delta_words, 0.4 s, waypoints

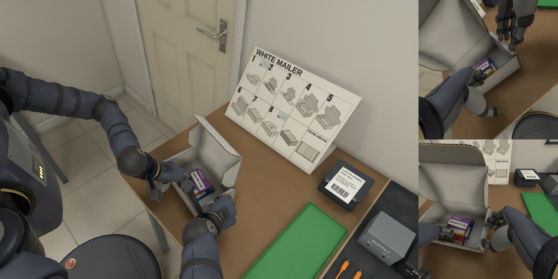R 10 685 361, -32 82 48, 88 7 47, 30, tips 14 24 125, 21 69 126, 4 69 125, -13 70 122, -28 72 109. L -108 726 422, -9 99 -5, -85 -11 -51, 72, tips 15 -3 125, 21 -90 126, 4 -90 125, -13 -91 122, -28 -93 108. Base. Camera 1569, 1 75 67, 100 -1 0

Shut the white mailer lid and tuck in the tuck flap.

R left 1 down 8 away 2 tipaway 0 open 1t497500500i499500500m500500500r500500500l500500500 L right 16 down 12 away 11 tipaway 0 open 1t500500500i500498500m499500500r500500500l500500500 B500500500
